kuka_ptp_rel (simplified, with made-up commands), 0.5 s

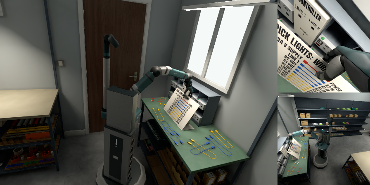R joints 50 33 71 55 0, 471 -463 257, -19 22 -96, 62 -73 -29, 33, tips 15 21 124, 21 68 126, 4 70 125. Torso joints 637. Base. Camera -1075 -506 918, 85 32 -41, 39 -92 10

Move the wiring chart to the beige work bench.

GRIP(14.8)
SET_thumb({thumb_x -0.3, thumb_y 6.8, thumb_z 0.1})
SET_index({index_x 0.0, index_y -9.3, index_z 0.1})
SET_middle({middle_x 0.0, middle_y -7.8, middle_z 0.1})
